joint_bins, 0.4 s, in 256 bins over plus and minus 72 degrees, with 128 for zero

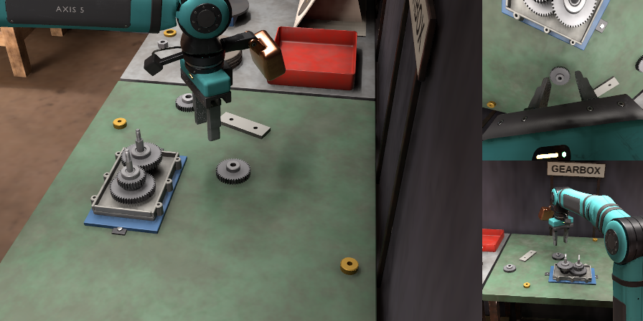R joints 15 8 91 0 81 -14, 718 -176 955, -1 0 -100, 2 100 0, 48. Camera 379 -986 1563, 35 70 -62, 89 -46 -1

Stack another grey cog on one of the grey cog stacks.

129 133 127 128 124 126 110
